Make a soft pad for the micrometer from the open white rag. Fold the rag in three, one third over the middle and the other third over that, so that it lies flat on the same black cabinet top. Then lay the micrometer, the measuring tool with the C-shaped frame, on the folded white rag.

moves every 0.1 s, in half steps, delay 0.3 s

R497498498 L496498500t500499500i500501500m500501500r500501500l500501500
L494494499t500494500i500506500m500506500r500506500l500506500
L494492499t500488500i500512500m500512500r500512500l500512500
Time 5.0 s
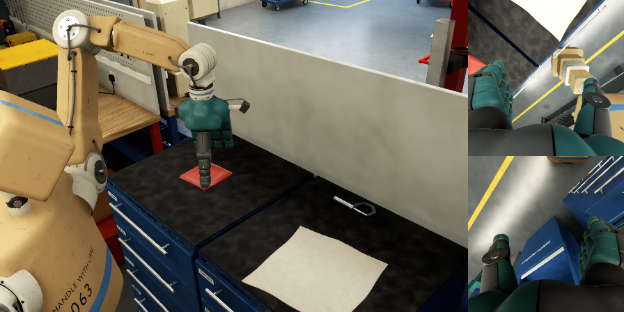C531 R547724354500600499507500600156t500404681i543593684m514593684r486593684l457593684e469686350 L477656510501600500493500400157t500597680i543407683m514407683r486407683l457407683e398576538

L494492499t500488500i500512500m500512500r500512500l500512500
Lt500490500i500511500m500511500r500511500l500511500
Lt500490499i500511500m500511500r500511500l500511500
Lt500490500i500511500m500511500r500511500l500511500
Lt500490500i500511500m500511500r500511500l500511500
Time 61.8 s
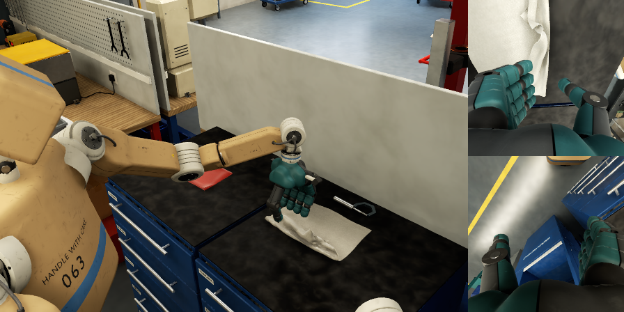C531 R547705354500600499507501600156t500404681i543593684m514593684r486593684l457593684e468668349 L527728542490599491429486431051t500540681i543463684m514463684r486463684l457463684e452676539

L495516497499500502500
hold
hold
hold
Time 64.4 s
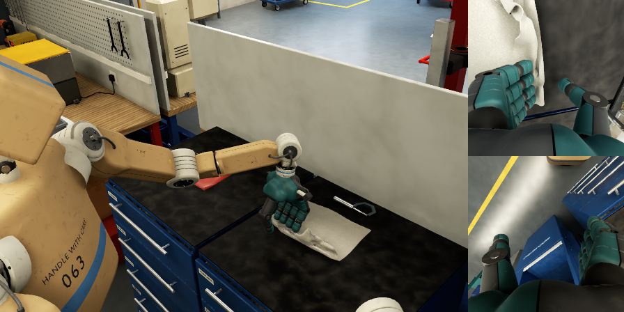C531 R547705354500600499507501600156t500404681i543593684m514593684r486593684l457593684e468668350 L522741543486598488424481438051t500540681i543464683m514464683r486464683l457464683e449680538

L489496491
L483498485499498502500
L480498483
L481498482
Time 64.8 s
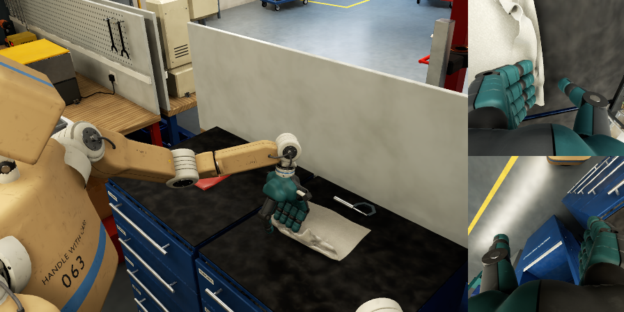C531 R547705354500600499507501600156t500404681i543593684m514593684r486593684l457593684e468668349 L522741543486598488423481438051t500540681i543464683m514464683r486464683l457464683e448680538

L480498483l500499500
L480498483
L480498483
L482498483
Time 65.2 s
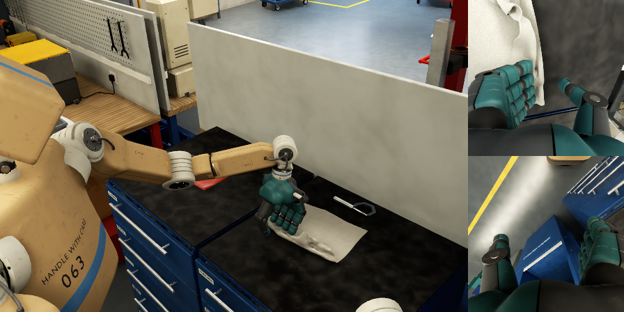C531 R547705354500600499507501600156t500404681i543593684m514593684r486593684l457593684e468668349 L519741539485598488424481438051t500540681i543464683m514464683r486464683l457464683e446683539

L483498485
L487498490
hold
hold
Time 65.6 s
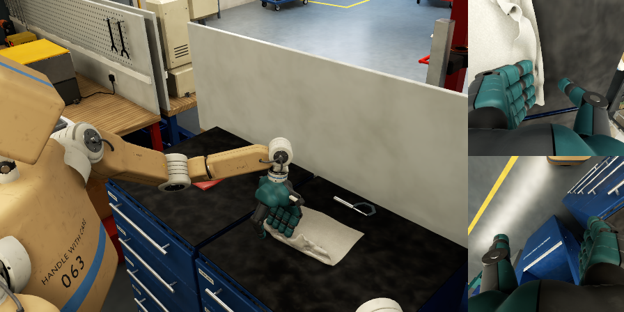C531 R547705354500600499507501600156t500404681i543593684m514593684r486593684l457593684e468668349 L515741536485598488424481438051t500540681i543463683m514463683r486463683l457463683e442685539

L497498498
L495498497
L488498493500502500500
L480500486
L472498481
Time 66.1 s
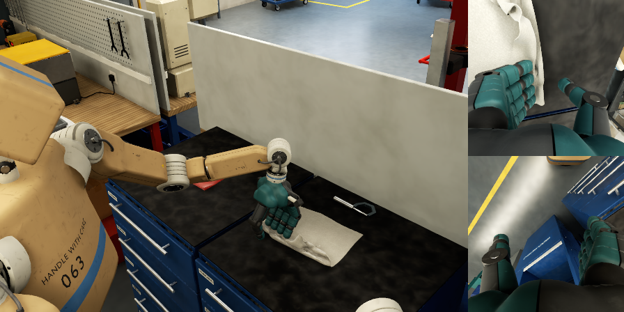C531 R547705354500600499507501600156t500404681i543593684m514593684r486593684l457593684e468668350 L515741536485598488424481438051t500540681i543463683m514463683r486463683l457463683e441685540

L467498478
L461500475498502499500
L458500473
L460500474500502500500l500499501
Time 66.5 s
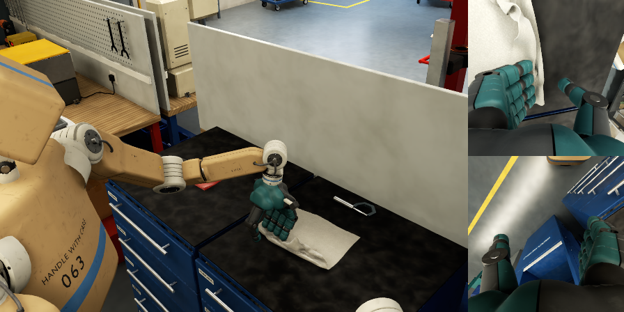C531 R547705354500600499507501600156t500404681i543593684m514593684r486593684l457593684e468668349 L511741533485598489423482438051t500540681i543463683m514463683r486463683l457463683e438687540

L465500477
L472498481
L479500485
hold
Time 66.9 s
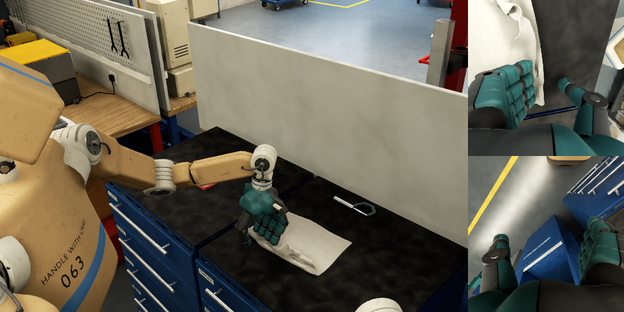C531 R547705354500600499507501600156t500404681i543593684m514593684r486593684l457593684e468668350 L504741528486599490422483439051t500540681i543463683m514463683r486463683l457463683e431690542

hold
hold
hold
L498484499502502497500
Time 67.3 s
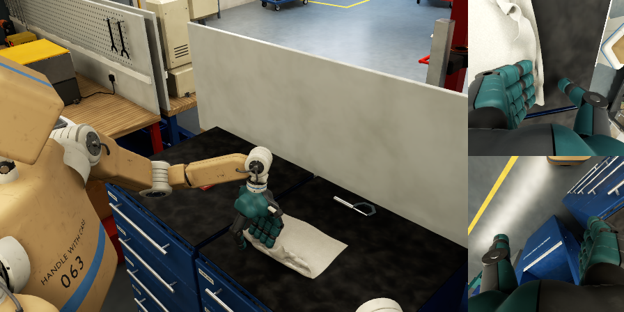C531 R547705354500600499507501600156t500404681i543593684m514593684r486593684l457593684e468668350 L500741526486599490422483439051t500540681i543463684m514463684r486463684l457463684e428692542

L501468503505502491500t500499500
L510444503510500483500i500501500m500501500r500501500l500501500
L521432501512496479500t500497500i500503500m500503500r500503500l500503500
L546442481509492477500i500501500m500501500r500501500l500501500
L570462460506488478500t500491498i500504499m500504499r500504499l500504499
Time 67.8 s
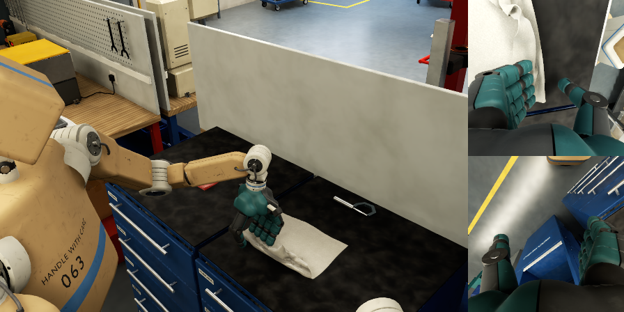C531 R547705354500600499507501600156t500404681i543593684m514593684r486593684l457593684e468668350 L501739526489599492421487440052t500540681i543463684m514463684r486463684l457463684e427691543

L583480442503488483500t500495500i500505500m500505500r500505500l500505500
L585490434500488488500t500496500
L573496436500490496500i500500501m500500501r500500501l500500501
L558498441500492500500t500490497i500503499m500503499r500503499l500503499
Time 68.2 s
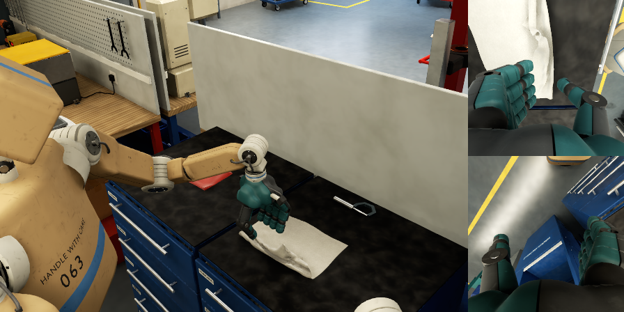C531 R546705354500600499507501600156t500404681i543593684m514593684r486593684l457593684e468668349 L511728523506600499424503435047t500537680i543465683m514465683r486465683l457465683e431690542

L542498453t500499500i500502500m500502500r500502500l500502500
L528498468500496500500t500495499i500503499m500503499r500503499l500503499
L512496484t500503501i500501500m500501500r500501500l500501500
hold
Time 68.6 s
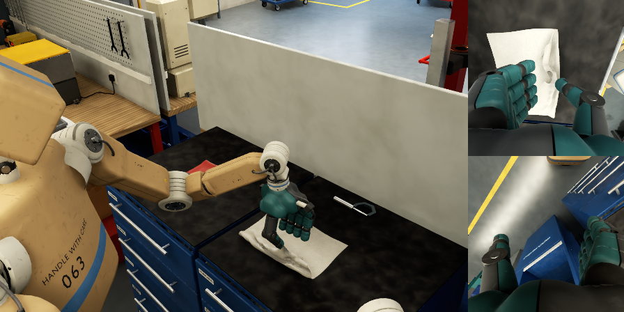C531 R547705354500600499507501600156t500404681i543593684m514593684r486593684l457593684e468668350 L527728510509600499429506430038t500532680i543469684m514469684r486469684l457469684e445693525

hold
L496498500
hold
hold
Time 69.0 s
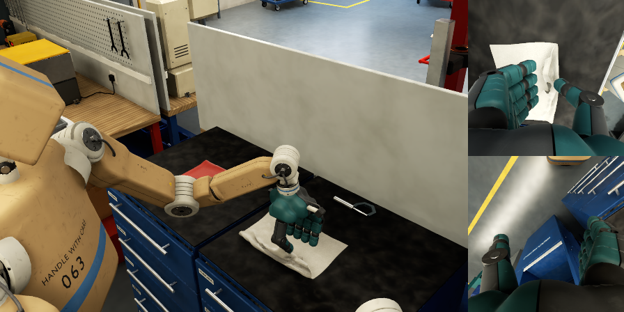C531 R547705354500600499507501600156t500404681i543593684m514593684r486593684l457593684e468668350 L532728506508600499430505429034t500530680i543471683m514471683r486471683l457471683e450693520

L496508502501496503500
L494520506502492504500
L494528506502490504500
L494532506501492503500
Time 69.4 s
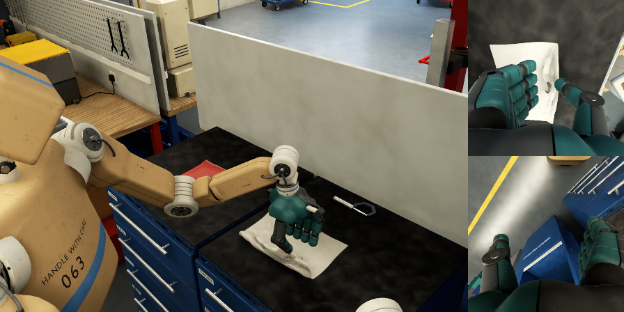C531 R547705354500600499507501600156t500404681i543593684m514593684r486593684l457593684e468668350 L531728506509600499430506429036t500532680i543471683m514471683r486471683l457471683e449693520

L495532504502496501500
L496528500502498501500
L497524498502498501500
L497520498
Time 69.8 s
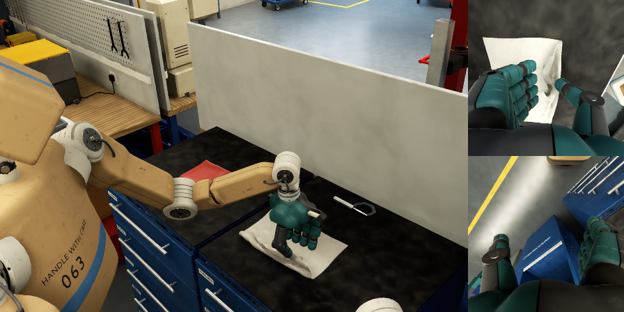C531 R547705354500600499507501600156t500404681i543593684m514593684r486593684l457593684e468668350 L531734507506600501435504424036t500532680i543471683m514471683r486471683l457471683e449694519

L497512498
hold
hold
Lt500498500i500502500m500502500r500502500l500502500
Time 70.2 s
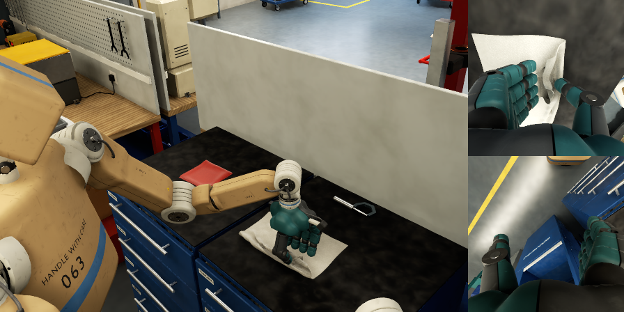C531 R547705354500600499507501600156t500404681i543593684m514593684r486593684l457593684e468668350 L531741508504600502436504424036t500532680i543471683m514471683r486471683l457471683e447696517

Lt500496500i500504500m500504500r500504500l500504500
hold
Lt500496500i500504500m500504500r500504500l500504500
Lt500496500i500504500m500504500r500504500l500504500
Lt500496500i500504500m500504500r500504500l500504500
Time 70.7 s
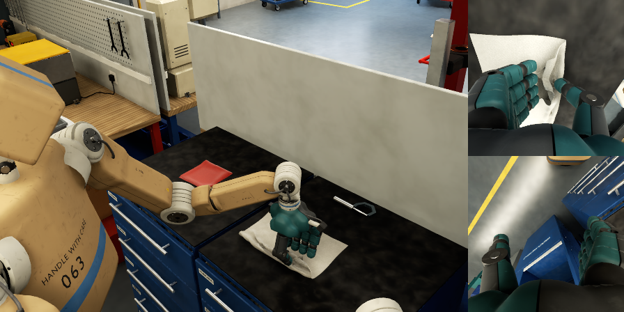C531 R547705354500600499507501600156t500404681i543593684m514593684r486593684l457593684e468668350 L531741508505600502436504424033t500531680i543472683m514472683r486472683l457472683e447696517

Lt500496500i500504500m500504500r500504500l500504500
Lt500496500i500504500m500504500r500504500l500504500
Lt500496500i500504500m500504500r500504500l500504500
Lt500496500i500504500m500504500r500504500l500504500
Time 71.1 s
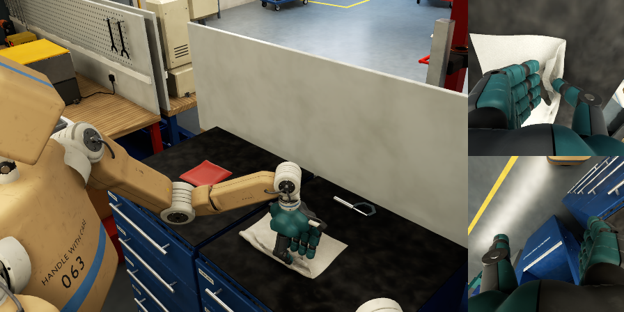C531 R547705354500600499507501600156t500404681i543593684m514593684r486593684l457593684e468668350 L531741508505600502436504424024t500527680i543477683m514477683r486477683l457477683e447696517

Lt500496500i500504500m500504500r500504500l500504500
Lt500496500i500504500m500504500r500504500l500504500
Lt500496500i500504500m500504500r500504500l500504500
Lt500496500i500504500m500504500r500504500l500504500
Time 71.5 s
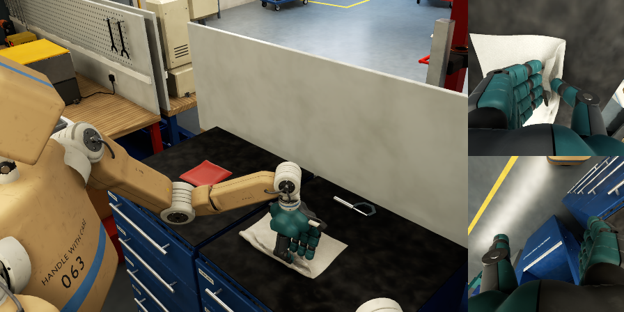C531 R547705354500600499507501600156t500404681i543593684m514593684r486593684l457593684e468668350 L531741508505600502436504424016t500523680i543482683m514482683r486482683l457482683e447696517

Lt500496500i500504500m500504500r500504500l500504500
Lt500496500i500504500m500504500r500504500l500504500
Lt500496500i500504500m500504500r500504500l500504500
Lt500496500i500504500m500504500r500504500l500504500
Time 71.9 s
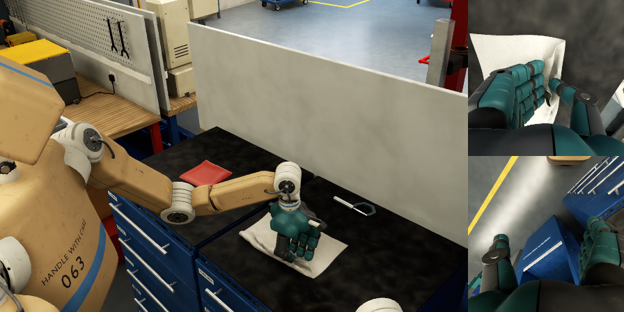C531 R547705354500600499507501600156t500404681i543593684m514593684r486593684l457593684e468668350 L531741508505600502436504424007t500519680i543486683m514486683r486486683l457486683e447696517

Lt500496500i500504500m500504500r500504500l500504500
Lt500496500i500504500m500504500r500504500l500504500
Lt500496500i500504500m500504500r500504500l500504500
Lt500498500i500504500m500504500r500501500l500504500
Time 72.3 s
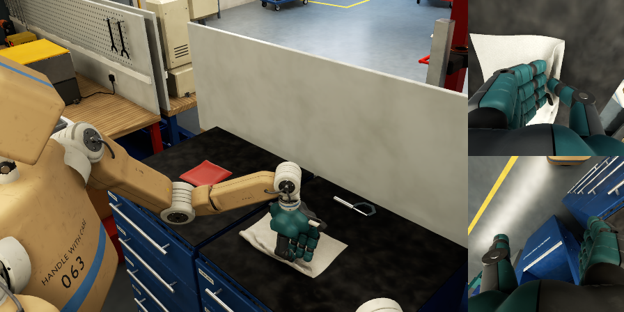C531 R547705354500600499507501600156t500404681i543593684m514593684r486593684l457593684e468668350 L531741508505600502436504424000t500516680i543490683m514490683r486490683l457490683e447696517

Lt500491496i500504498m500504498r500504498l500504498
Lt500482491i500508496m500508496r500508496l500508496
Lt500475487i500511495m500510495r500511495l500510495
hold
Li500510496
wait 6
L504492498502508501500
L511486497502514501500
L518480497500522500500r500510496
